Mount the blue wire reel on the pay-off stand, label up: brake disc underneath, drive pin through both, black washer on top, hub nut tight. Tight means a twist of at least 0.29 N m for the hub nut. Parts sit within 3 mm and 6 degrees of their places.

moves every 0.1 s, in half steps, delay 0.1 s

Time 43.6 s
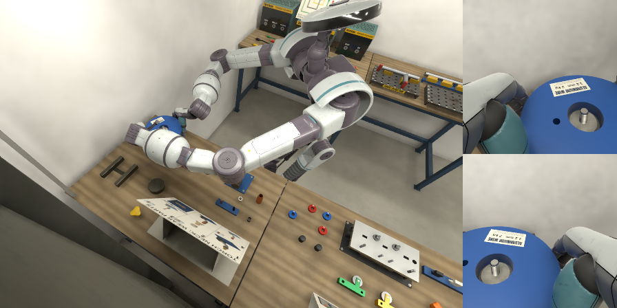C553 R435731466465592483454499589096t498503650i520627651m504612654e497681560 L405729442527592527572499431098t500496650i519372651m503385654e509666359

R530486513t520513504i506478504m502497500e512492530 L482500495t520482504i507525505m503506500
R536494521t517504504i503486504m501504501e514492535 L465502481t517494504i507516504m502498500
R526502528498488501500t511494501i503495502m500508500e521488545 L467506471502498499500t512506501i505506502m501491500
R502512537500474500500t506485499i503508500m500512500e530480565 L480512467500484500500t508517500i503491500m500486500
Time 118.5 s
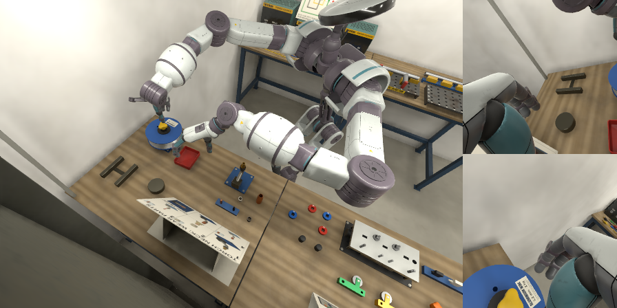C553 R426696458499600501496499600063t519517653i534600655m509601654e489616517 L472678385487599497598513518111t521508653i530376655m505376655e598625322

R561458522499448498500
R553462519499456498500
R543470517501464497500
R529482511501476497500
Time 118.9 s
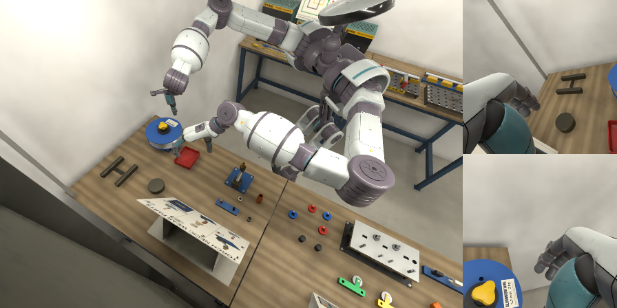C553 R437688462499600500462499592062t521517653i534600655m509599654e491604535 L472678385487599497598513518111t521508653i530376655m505376655e598625322

R513492505499488498500
hold
hold
hold
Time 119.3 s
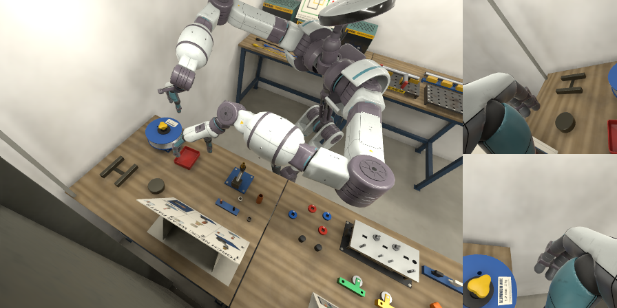C553 R440686463500600500454500589062t521517653i534600655m509599654e492601541 L472678385487599497598513518111t521508653i530376655m505376655e598626322

hold
hold
hold
hold
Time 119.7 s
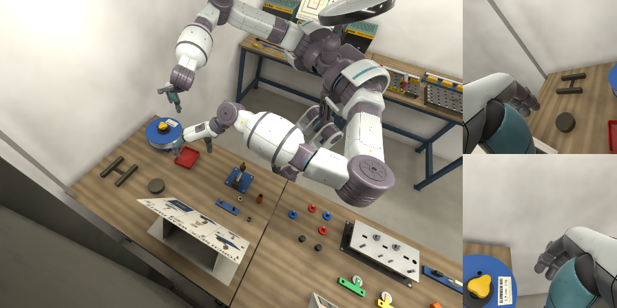C553 R440686463500600500454500589062t521517653i534600655m509599654e492601541 L472678385487599497598513518111t521508653i530376655m505376655e598626322

R500500500
hold
hold
hold
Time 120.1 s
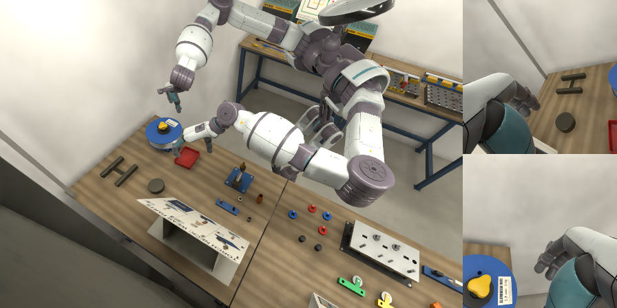C553 R440686463500600500454500589062t521517653i534600655m509599654e492601541 L472678385487599497598513518111t521508653i530376655m505376655e598626322

done
